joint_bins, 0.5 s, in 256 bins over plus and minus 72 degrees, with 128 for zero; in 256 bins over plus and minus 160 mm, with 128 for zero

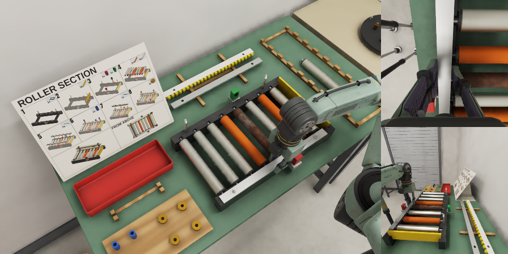R joints 67 99 -63 145 117 -98 -9, 475 32 928, 0 0 -100, 100 0 0, 25. Torso joints 619. Base. Camera 236 486 1815, 46 -29 -84, -55 -84 -2

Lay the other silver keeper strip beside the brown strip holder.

128 131 133 125 134 126 127 25 127 128 128 128
